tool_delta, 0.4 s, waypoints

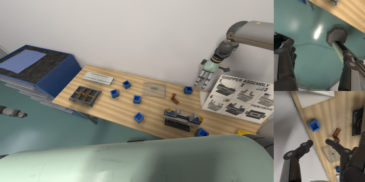R 463 490 456, -2 100 1, -48 0 -87, 33, tips 0 -26 144, 23 102 129, 0 24 146, -23 99 133. L -487 313 108, 0 100 0, 100 0 7, 126, tips 0 76 145, 23 -74 147, 0 -74 147, -23 -74 147. Base. Camera 720, 0 83 56, 100 0 0

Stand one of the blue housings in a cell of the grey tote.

R511494653499502456501t500501500i500500500m500500500r500504496 L500500500500500500500 B500500500
